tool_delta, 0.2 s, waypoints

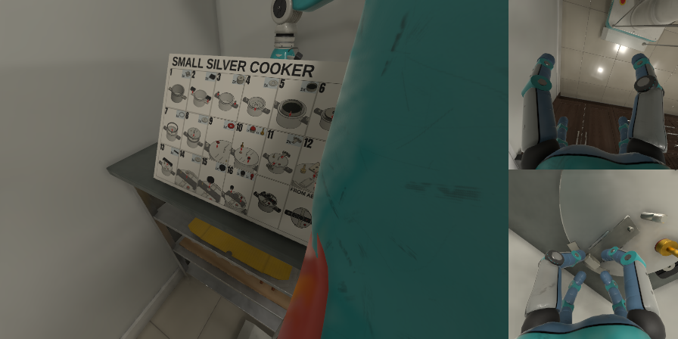R 90 153 638, 0 100 0, -91 0 42, 35, tips 0 -24 123, 25 0 123, 0 24 123, -25 0 123. L -344 141 -231, 0 100 0, 87 0 50, 126, tips 0 73 123, 73 0 123, 0 -73 123, -73 0 123. Base. Head -60 38. Camera 295, 0 62 79, 100 0 0

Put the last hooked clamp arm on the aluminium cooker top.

R500498488500500502501t500500499i499500499m500500500r500500500 L500500500 B500500500 E501500
